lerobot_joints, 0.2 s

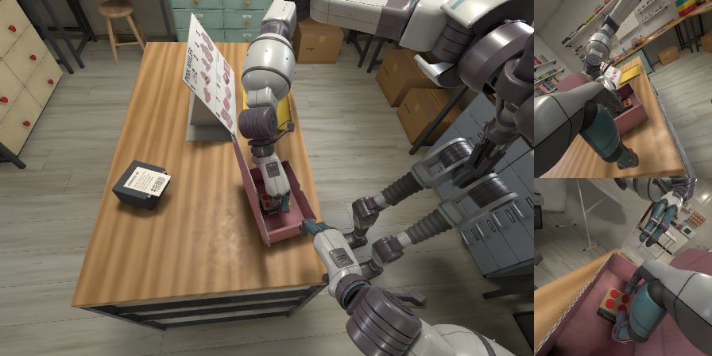R joints 113 49 -109 111 -72 39 136, 593 -71 864, 0 2 -100, -4 100 2, 23, tips 24 29 133, 25 89 135, 9 56 78. L joints 62 59 -41 119 104 -62 -46, 555 146 950, 1 -26 -97, -4 96 -26, 95, tips 21 0 153, 30 -116 155, 6 -116 154. Torso joints 455. Base. Camera 774 295 1574, -21 -52 -83, -96 29 6
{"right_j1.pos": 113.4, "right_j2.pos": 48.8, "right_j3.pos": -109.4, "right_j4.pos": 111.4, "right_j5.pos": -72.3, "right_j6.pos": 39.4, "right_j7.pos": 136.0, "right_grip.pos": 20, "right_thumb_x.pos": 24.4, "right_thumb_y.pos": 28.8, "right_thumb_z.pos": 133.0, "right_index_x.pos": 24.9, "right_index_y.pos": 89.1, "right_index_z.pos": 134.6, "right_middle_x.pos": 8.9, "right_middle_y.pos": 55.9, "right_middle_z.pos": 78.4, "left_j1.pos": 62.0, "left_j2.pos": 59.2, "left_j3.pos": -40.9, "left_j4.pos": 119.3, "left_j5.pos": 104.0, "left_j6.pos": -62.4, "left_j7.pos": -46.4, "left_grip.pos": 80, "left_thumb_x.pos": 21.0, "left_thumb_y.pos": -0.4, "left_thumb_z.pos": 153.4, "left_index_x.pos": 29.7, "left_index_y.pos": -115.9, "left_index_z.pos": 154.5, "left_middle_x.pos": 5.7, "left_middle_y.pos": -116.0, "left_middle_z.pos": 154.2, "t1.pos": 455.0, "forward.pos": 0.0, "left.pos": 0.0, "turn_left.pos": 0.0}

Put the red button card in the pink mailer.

{"right_j1.pos": 112.7, "right_j2.pos": 48.7, "right_j3.pos": -109.5, "right_j4.pos": 111.0, "right_j5.pos": -72.6, "right_j6.pos": 39.0, "right_j7.pos": 135.6, "right_grip.pos": 7, "right_thumb_x.pos": 24.9, "right_thumb_y.pos": 32.7, "right_thumb_z.pos": 131.9, "right_index_x.pos": 24.9, "right_index_y.pos": 85.2, "right_index_z.pos": 133.5, "right_middle_x.pos": 8.9, "right_middle_y.pos": 55.9, "right_middle_z.pos": 78.3, "left_j1.pos": 62.0, "left_j2.pos": 59.2, "left_j3.pos": -40.9, "left_j4.pos": 119.4, "left_j5.pos": 104.0, "left_j6.pos": -62.4, "left_j7.pos": -46.3, "left_grip.pos": 80, "left_thumb_x.pos": 21.0, "left_thumb_y.pos": -0.5, "left_thumb_z.pos": 153.5, "left_index_x.pos": 29.7, "left_index_y.pos": -115.9, "left_index_z.pos": 154.5, "left_middle_x.pos": 5.7, "left_middle_y.pos": -115.9, "left_middle_z.pos": 154.2, "t1.pos": 455.0, "forward.pos": 0.0, "left.pos": 0.0, "turn_left.pos": 0.0}
